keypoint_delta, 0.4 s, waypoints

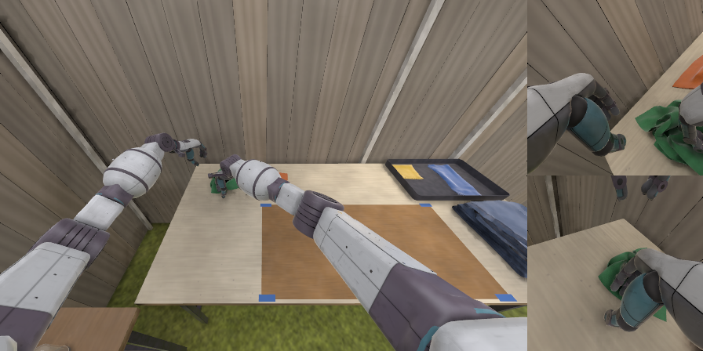R -234 725 670, -10 98 -20, -44 14 89, 40, tips 21 28 153, 30 89 154, 6 88 154. L -354 585 787, 10 97 22, -39 24 -89, 40, tips 21 -28 153, 30 -89 154, 6 -88 155. Base. Head 0 42. Camera 1551, 0 67 74, 100 0 0

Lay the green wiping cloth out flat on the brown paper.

R502502496502500496498501504t500501500i500499500m501501501 L500500500498501497502499505t500500500i500501500m500500500 B500500500 E500500
